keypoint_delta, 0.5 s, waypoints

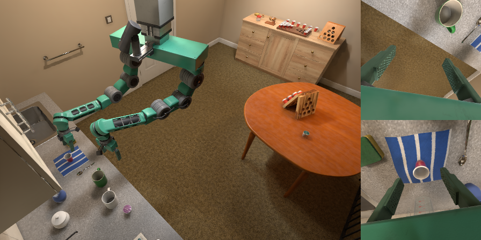R -772 1173 831, -12 98 -17, 80 0 -60, 80. L -411 1046 689, 0 100 0, -88 0 47, 104. Base. Camera 1301, 0 73 68, 100 0 0

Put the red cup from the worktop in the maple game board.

R484520483495497495493498492 L500500500500500500500500500 B500500500
